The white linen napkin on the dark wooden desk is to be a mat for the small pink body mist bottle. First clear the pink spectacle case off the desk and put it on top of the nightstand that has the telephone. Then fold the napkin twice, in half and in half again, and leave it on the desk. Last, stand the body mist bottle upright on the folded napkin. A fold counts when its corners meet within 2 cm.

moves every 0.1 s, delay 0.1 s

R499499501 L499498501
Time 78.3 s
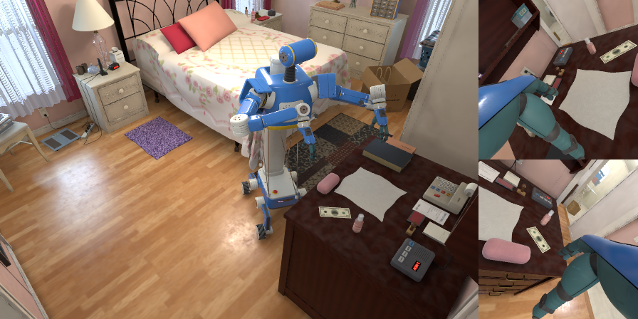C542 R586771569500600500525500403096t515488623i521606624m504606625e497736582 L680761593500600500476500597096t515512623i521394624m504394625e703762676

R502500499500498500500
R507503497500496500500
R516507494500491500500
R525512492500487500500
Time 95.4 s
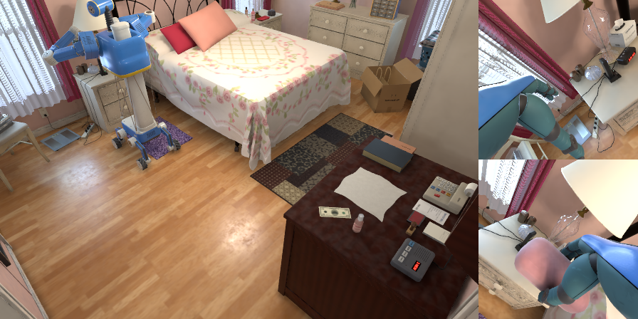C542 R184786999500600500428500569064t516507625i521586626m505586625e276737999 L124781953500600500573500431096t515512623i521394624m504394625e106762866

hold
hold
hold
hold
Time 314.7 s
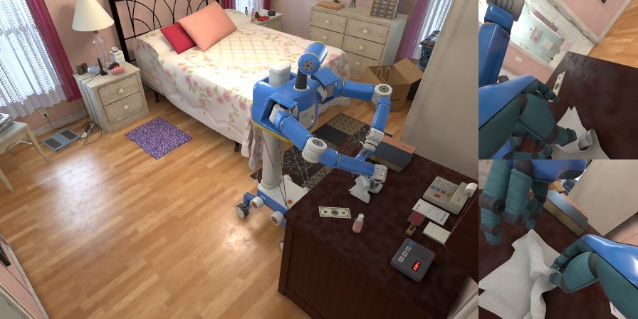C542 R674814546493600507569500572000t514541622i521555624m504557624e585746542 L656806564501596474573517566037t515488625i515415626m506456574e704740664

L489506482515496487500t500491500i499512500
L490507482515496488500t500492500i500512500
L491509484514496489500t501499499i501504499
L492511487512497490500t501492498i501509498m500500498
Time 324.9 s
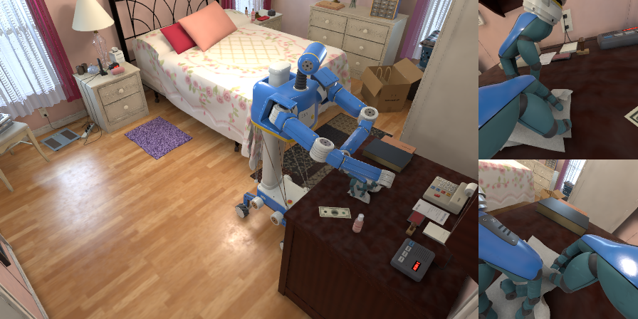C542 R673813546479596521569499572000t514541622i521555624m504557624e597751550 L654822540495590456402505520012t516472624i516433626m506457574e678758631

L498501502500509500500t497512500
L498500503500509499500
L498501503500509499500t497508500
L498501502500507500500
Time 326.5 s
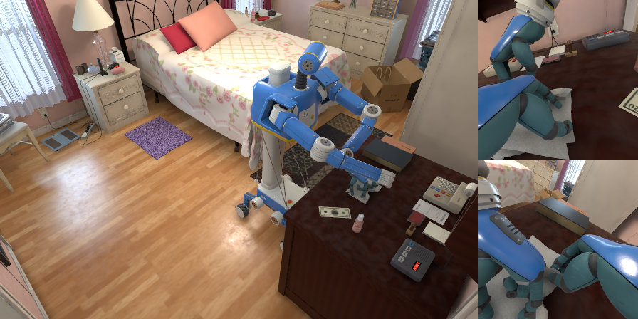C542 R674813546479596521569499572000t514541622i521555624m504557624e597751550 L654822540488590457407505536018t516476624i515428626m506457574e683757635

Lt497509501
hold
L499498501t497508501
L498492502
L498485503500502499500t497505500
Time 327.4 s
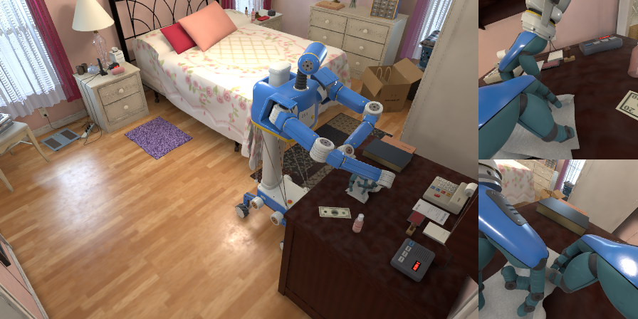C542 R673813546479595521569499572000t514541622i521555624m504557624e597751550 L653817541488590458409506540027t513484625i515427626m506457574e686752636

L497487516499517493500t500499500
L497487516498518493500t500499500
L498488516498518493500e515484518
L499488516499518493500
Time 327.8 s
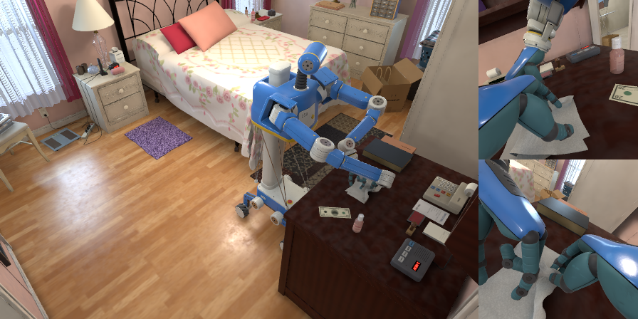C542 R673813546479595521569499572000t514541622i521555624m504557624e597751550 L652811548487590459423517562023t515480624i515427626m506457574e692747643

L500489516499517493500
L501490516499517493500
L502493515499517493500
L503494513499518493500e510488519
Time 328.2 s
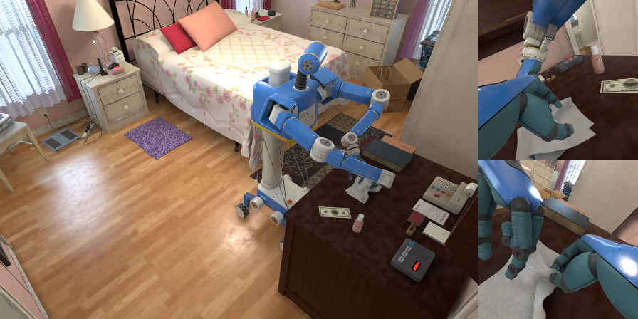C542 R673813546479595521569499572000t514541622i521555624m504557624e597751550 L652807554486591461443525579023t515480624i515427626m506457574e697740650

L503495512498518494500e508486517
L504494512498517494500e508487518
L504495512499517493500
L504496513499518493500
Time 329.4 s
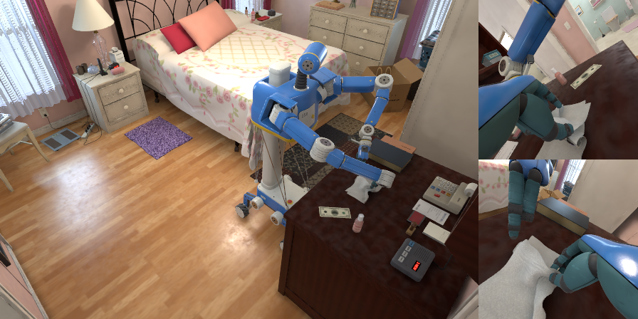C542 R674813546479595521569499572000t514541622i521555624m504557624e597751550 L658804568487593466520536591023t515480624i515427626m506457574e704727670

L508502508499517494500
L507503508499517494500
L508503507499517493500
L508504506499517493500
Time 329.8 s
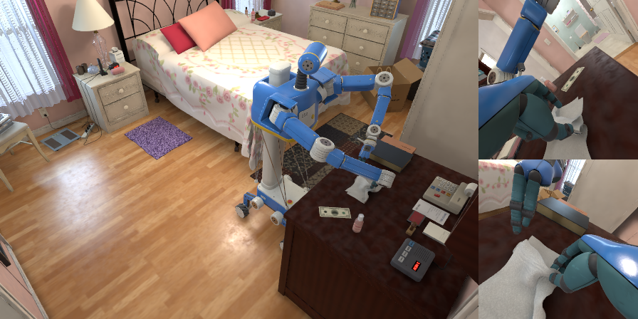C542 R674813546479595521569499572000t514541622i521555624m504557624e597751550 L662805572487594468546534582023t515480624i515427626m506457574e705725672

L508504505499517493500
L506505505499515494500
L505503503499511496500
L503502502499507497500
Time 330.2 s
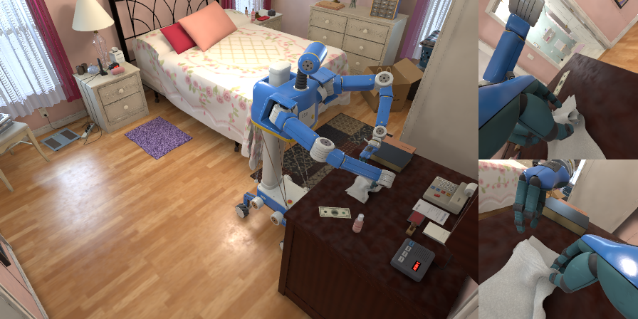C542 R674813546479596521569499572000t514541622i521555624m504557624e597751550 L665807574489594469564531570023t515480624i515427626m506457574e704724671

hold
hold
hold
hold
hold
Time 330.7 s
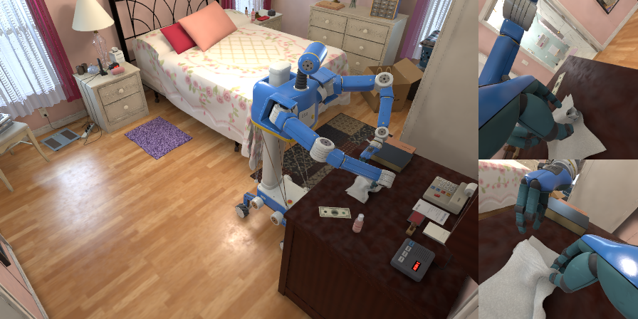C542 R674813546479595521569499572000t514541622i521555624m504557624e597751550 L666808574489594469571529564023t515480624i515427626m506457574e704725670

hold
L498498500
hold
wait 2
L497501502497500499500t500495500i500506500
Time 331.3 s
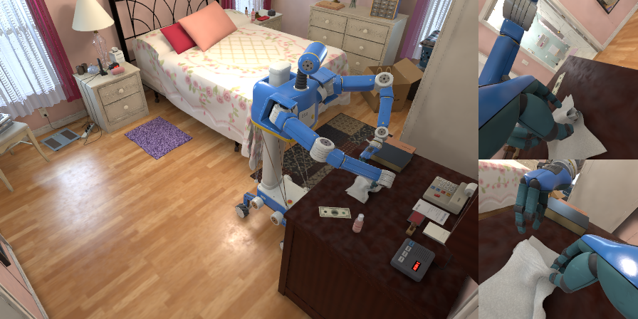C542 R674813546479595521569499572000t514541622i521555624m504557624e597751550 L666808574489594469571529564023t515480624i515427626m506457574e704725670

L494503502494501497500
L490506503490502495500i500506500
L487508504486502494500t500496500
L486510505484502493500t500499500i500503499
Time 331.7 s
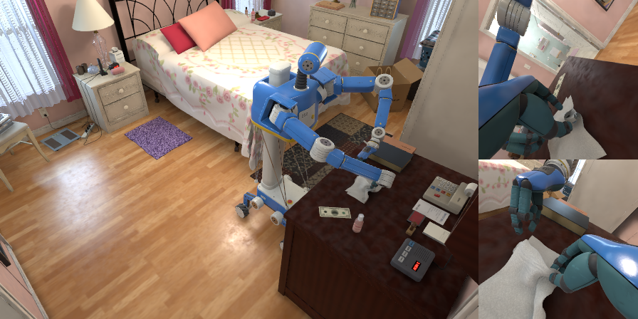C542 R674813546479595521569499572000t514541622i521555624m504557624e597751550 L664809574492592461573531560016t515475624i516433626m506457574e706729673

L487510504484502493500t501493499i501509498m500500499
L490510501487501494500t500498500i499500500m499500500
L493511499492500497500t500494499i500505499m500500499
L495513496496500499500t499501501i499496501m500500501
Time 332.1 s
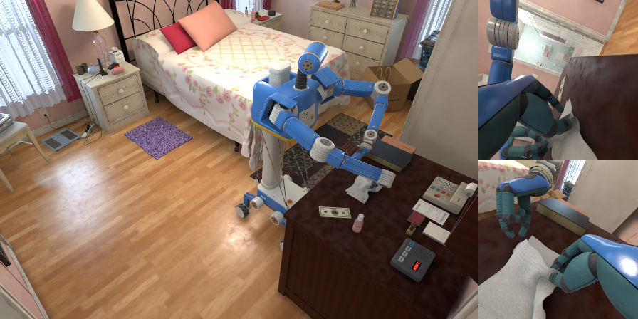C542 R674813547479596521569499572000t514541622i521555624m504557624e597751550 L659814574500582442578536551009t516471624i516438625m506457574e708744680

L497514495
L498509496
Lt500501500
hold
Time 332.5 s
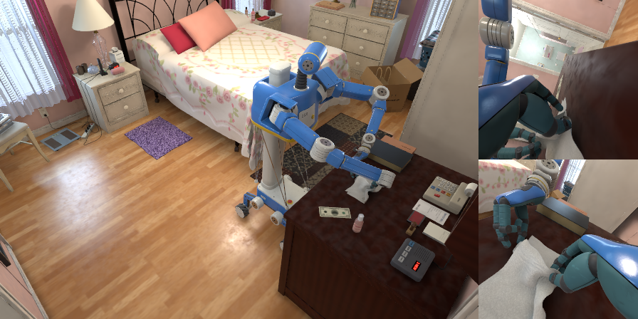C542 R674813546479595521569499572000t514541622i521555624m504557624e597751550 L658819573500580440578537550011t515472625i515435626m506457575e708752680

hold
L500499500500498499500
L500499499500495499500
L500499499500491500500
L500499499500490500500
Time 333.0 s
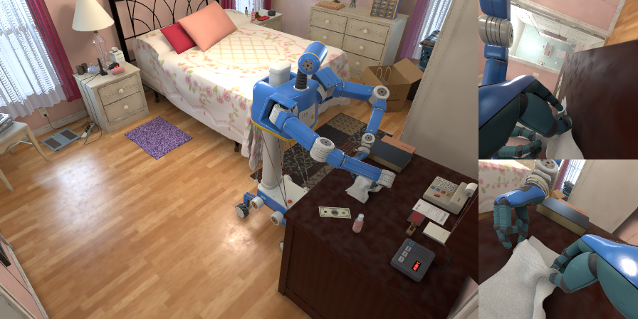C542 R674813547479595521569499572000t514541622i521555624m504557624e597751550 L659819572502580441577537553011t515472625i515435626m506457575e707752680

L501500498500491500500
L501500498500494500500
L502499497500496500500
L502498497500497500500
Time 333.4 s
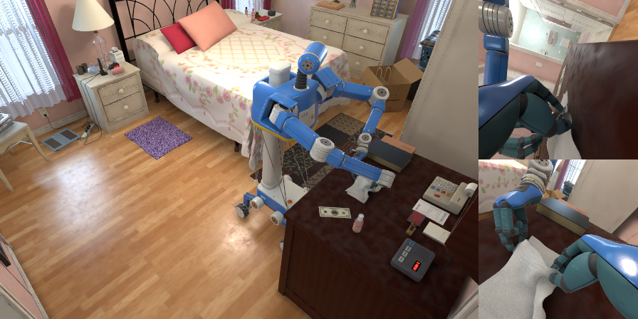C542 R674813547479596521569499572000t514541622i521555624m504557624e597751550 L659819572509580441570537561011t515472625i515435626m506457575e707753680

L502498497500497500500
L502499497500497500500
hold
hold
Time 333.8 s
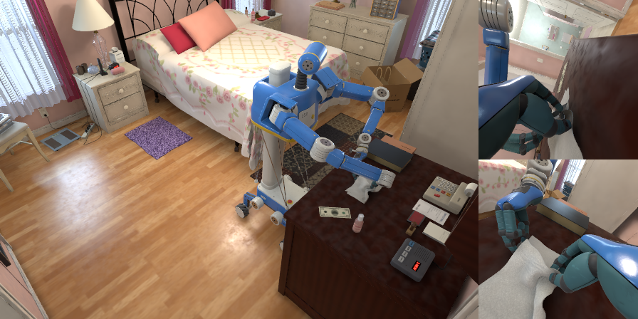C542 R674813546479595521569499572000t514541622i521555624m504557624e597751550 L661819570512581442567537565011t515472625i515435626m506457575e707753679

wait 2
L500499500t500494500i500506500
L500499499
Lt500494500i501506500
Lt500495500i501507500
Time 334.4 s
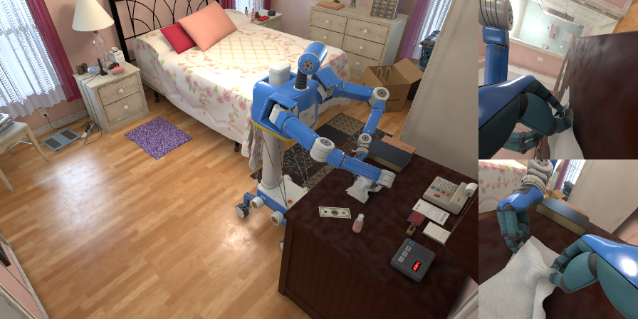C542 R674813547479595521569499572000t514541622i521555624m504557624e597751550 L661820570512581442566537565007t515469625i515438626m506457575e707753679

Lt500495500i501506500
Lt500495500i501507500
Lt500494500i501507499
Lt500494500i501507499
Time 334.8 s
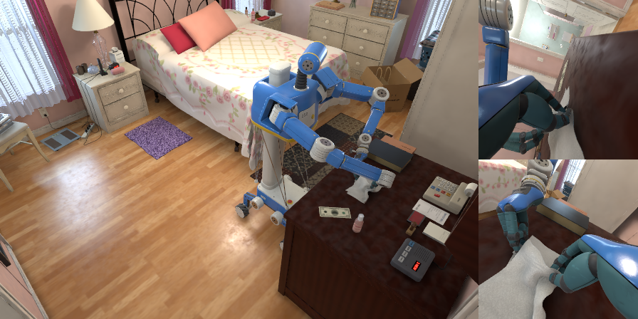C542 R674813547479595521569499572000t514541622i521555624m504557624e597751550 L661820570512581442566537565000t515463625i516445626m506457575e707753678

Lt500493499i501507498
Lt500493499i500503499
Lt500493497i501507498m500500499
Lt501488496i502512496m500500497
Lt501488495i502514495
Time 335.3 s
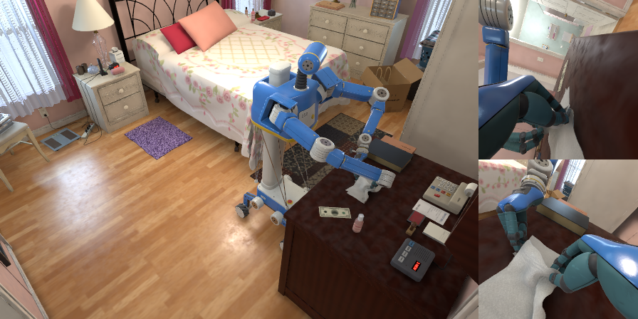C542 R674813546479595521569499572000t514541622i521555624m504557624e597751550 L661820570512581442566537565000t515461626i516446626m506457575e707753678

Lm500500497
Lm500500497
Lm500500497
Lm500500497
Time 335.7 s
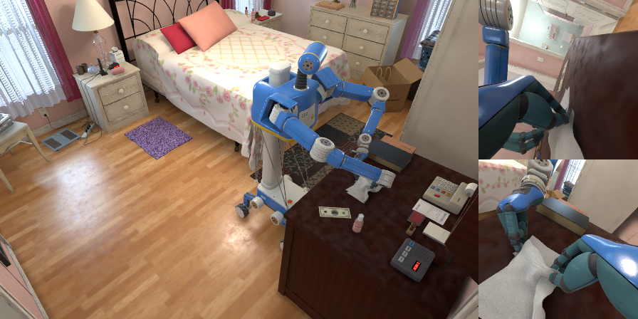C542 R674813546479595521569499572000t514541622i521555624m504557624e597751550 L661820570512581442566537565000t515461625i516448626m506456570e707753678

Lm500500497
Lm500500497
Lm500500497
Lm500500497
Lt501482494i503516494
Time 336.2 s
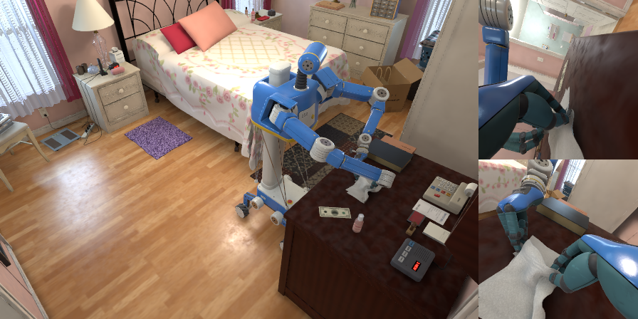C542 R674813546479595521569499572000t514541622i521555624m504557624e597751550 L661820570512581442566537565000t515461625i516448626m506456566e707753678

Lt501480493i503518493m500499498
hold
Lt501480493
hold
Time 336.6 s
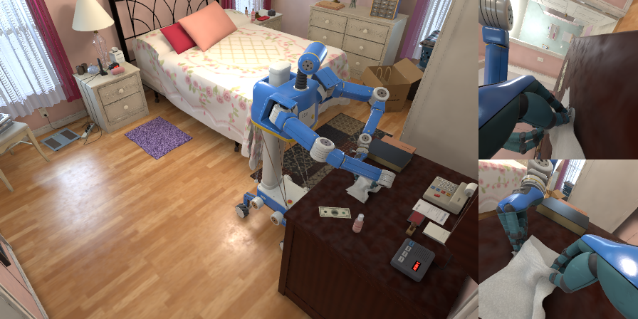C542 R674813547479595521569499572000t514541622i521555624m504557624e597751550 L661820570512581442566537565000t516461625i520449626m506455563e707753678

hold
R498495501 L498493499503501501500i500518492
R498492501499500499500 L497487497506501502500
R498488500 L497481495509502503500
R497487500499500499500 L495481495510502503500
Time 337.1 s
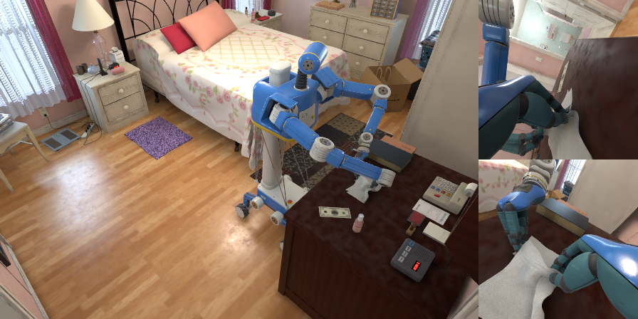C542 R674812546480596520569499572000t514541622i521555624m504557624e596750549 L661817569510584446566535566000t514460625i516447626m506455563e707748676

R498486501499500499500 L494479495510501500500
R499486501499500498500 L493481496511500498500
R500486502499500498500 L493481495511500496500
R499486501499500499500 L492481495511500496500
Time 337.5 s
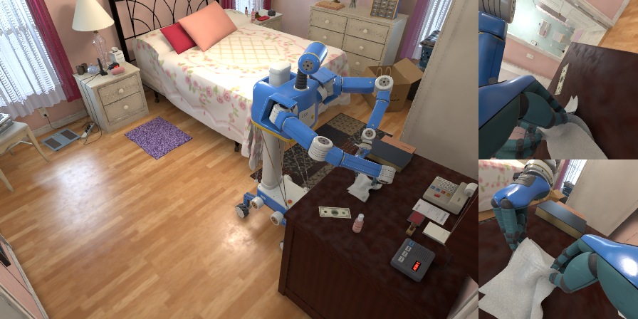C542 R673808546481596519569499572000t514541622i521555624m504557624e594747547 L659810568508590457567527569000t514460625i516447626m506455563e703728666

R498488501499500499500 L492483496510500497500
R499491501 L494485497509500497500
R499495501 L497491498
L499495500
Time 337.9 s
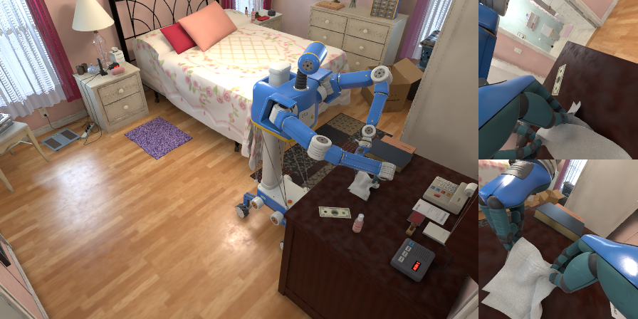C542 R674803546483597518569499572000t514541622i521555624m504557624e592744546 L656804566513595471568512572000t514459625i516447626m506455563e692708655

hold
hold
hold
L499499501
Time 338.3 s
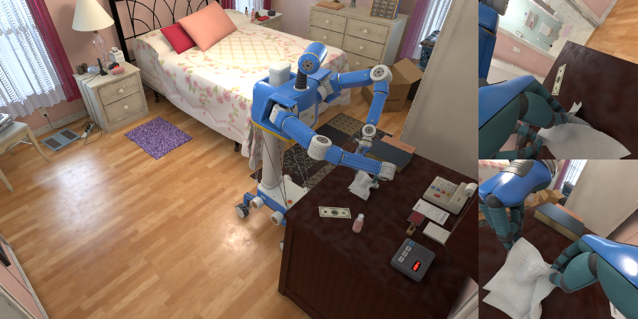C542 R674803546483597518569499572000t514541622i521555624m504557624e592744546 L657803566513595472568512572000t513459625i516447626m506455563e690705654

R499497501 L499498501500499499500
R499491501 L498492500500499498500
R499482500 L497485500499499496500
R498474500 L496476500498499494500
R497470500499500500500 L495472500498499493500
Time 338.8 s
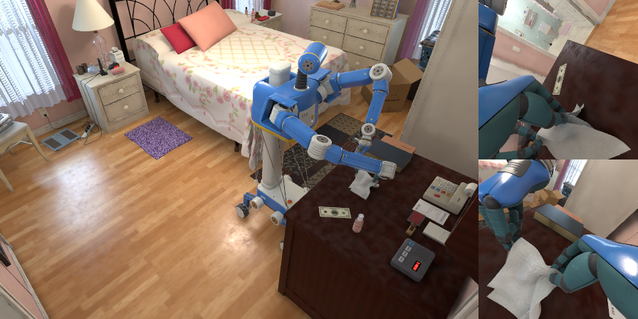C542 R674800546483597518569499572000t514541622i521555624m504557624e592743546 L656801566516594471568510573000t513459625i516447626m506455563e688702654

R497468501498500501500 L494470499498499495500
R497468500498499502500 L495471498499500497500
R499473500498499503500 L497475498499500498500
R500480501 L498481499
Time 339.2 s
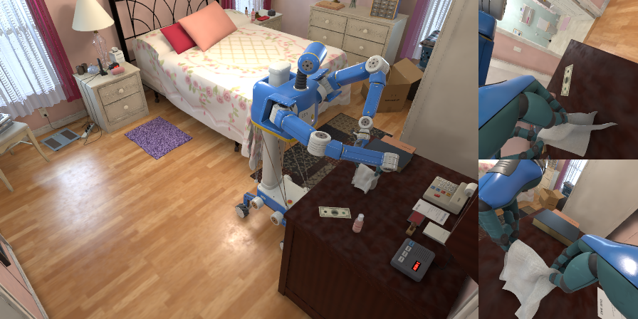C542 R673788545481597516569501573000t514541622i521555624m504557624e591737545 L655790565523592469568507573000t513459625i516447626m506455563e681691655

R499489501499500501500 L499490500
R499495501 L499495500
hold
hold
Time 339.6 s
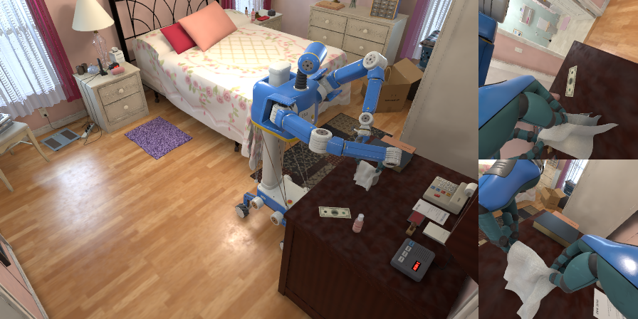C542 R673783545479597515568504573000t514541622i521555624m504557624e592734546 L654785564524592469568507573000t513459625i516447626m506455563e678687656

hold
hold
L500499502
hold
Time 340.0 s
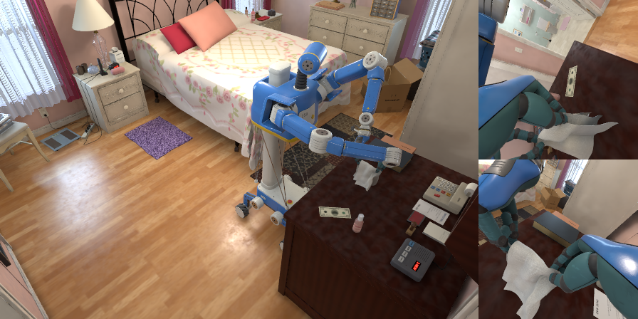C542 R673783545479597515568504573000t514541622i521555624m504557624e592734546 L654785564524592469568507573000t513459625i516447626m506455563e678687656

L500499502
hold
hold
hold
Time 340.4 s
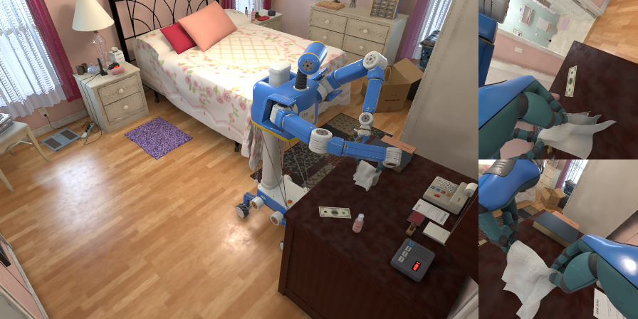C542 R673783545479597515568503573000t514541622i521555624m504557624e592734546 L654785564524592469568507573000t513459625i516447626m506455563e678687656

hold
hold
hold
L497499503
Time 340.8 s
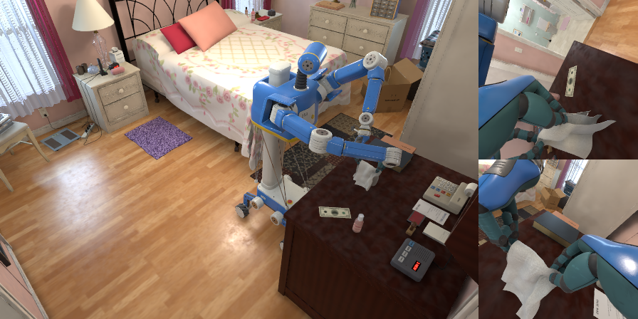C542 R673783545479597515568503573000t514541622i521555624m504557624e592734546 L654785564524592469568507573000t513459625i516447626m506455563e678687656

L495499506
L494498507
L494498507
hold
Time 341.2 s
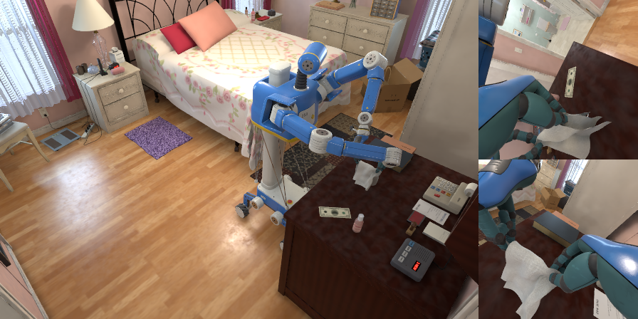C542 R673783545479597515568503573000t514541622i521555624m504557624e592734546 L653785566524592469568507573000t513459625i516447626m506455563e678687657

hold
hold
hold
hold
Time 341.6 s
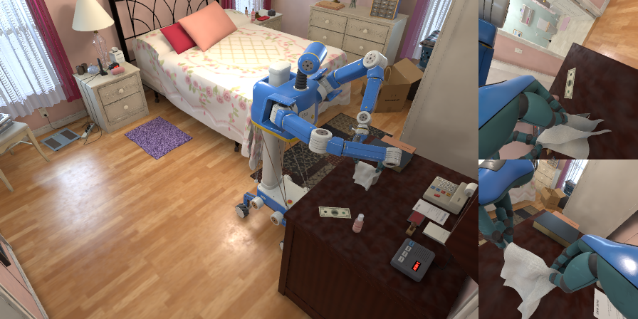C542 R673783545479597515568503573000t514541622i521555624m504557624e592734546 L652785567524592469568507573000t513459625i516447626m506455563e678687657

hold
hold
hold
hold
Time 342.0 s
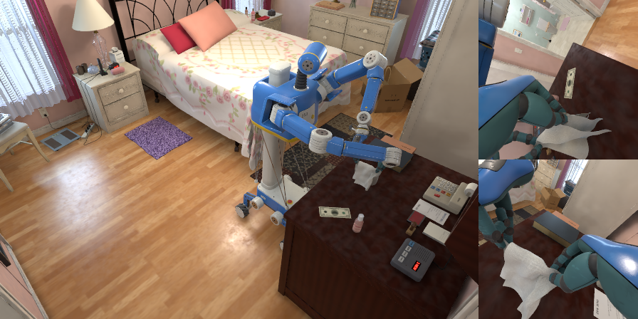C542 R673783545479597515568503573000t514541622i521555624m504557624e592734546 L652785567524592469568507573000t513459625i516447626m506455563e678687657

hold
hold
hold
hold
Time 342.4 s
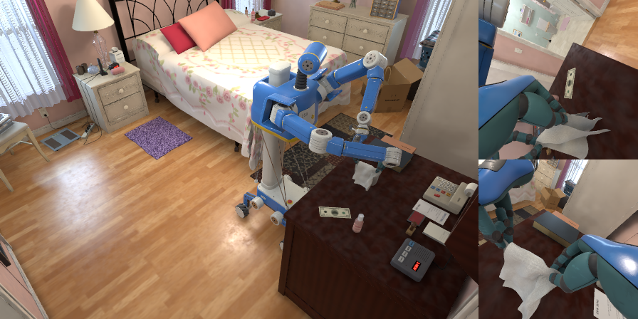C542 R673783545479597515568503573000t514541622i521555624m504557624e592734546 L652785567524592469568507573000t513459625i516447626m506455563e678687657

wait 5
R499498501501500498500 L500499502499500501500
R498498500502501496500 L500499502498501502500
R498498500505502493500 L500499502497502504500
R498499500507502490500 L500498501497503505500
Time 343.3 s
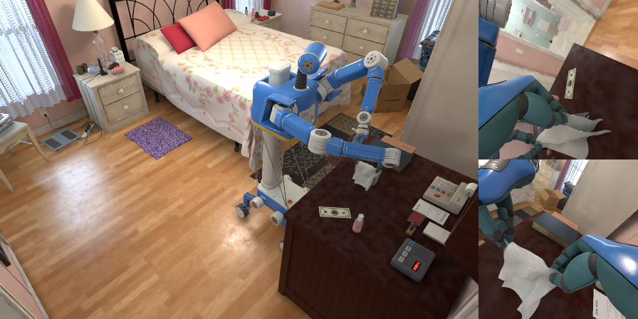C542 R672783545482597516569501573000t514541622i521555624m504557624e590735545 L652785567523592467568509573000t513459625i516447626m506455563e680688658

R497500499508503488500 L501499502496503506500
R497499499508503488500 L500499502495503507500
R497499500509503488500 L500499503494504508500
R498499501509503488500 L501499503494504508500
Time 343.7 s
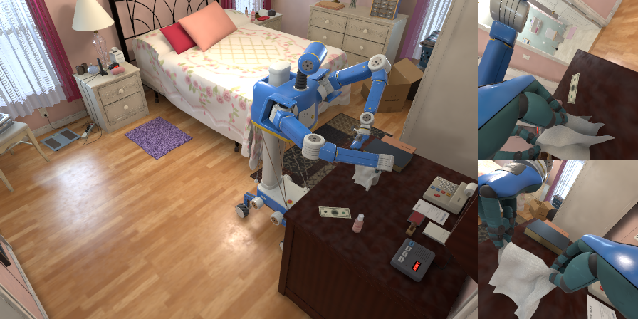C542 R672783545498596527570483569000t514541622i521555624m504557624e582739541 L652785567514591462570518569000t513459625i516447626m506455563e689696663

R497500500509503487500e483525494 L502499503494504508500
R497500500509503488500e484531497 L501499502495504507500
R497501499508503488500 L501499501495503506500
R498500500508502489500e491527501 L501499501496502505500
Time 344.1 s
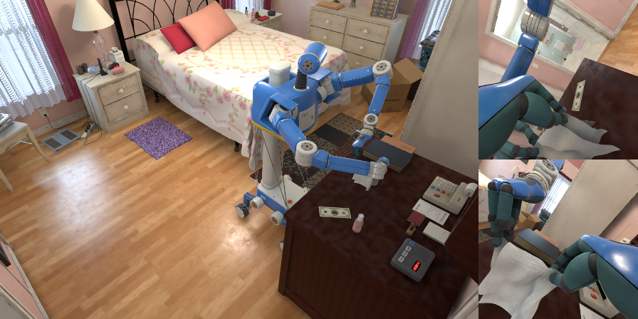C542 R672783545513592537568465564000t514541622i521555624m504557624e574749538 L652785567503589455571530564000t514460625i516447626m506455563e698708669

R498499500506502491500 L501499502497502504500
R498499501504501494500 L500499502498501503500
hold
L499499501
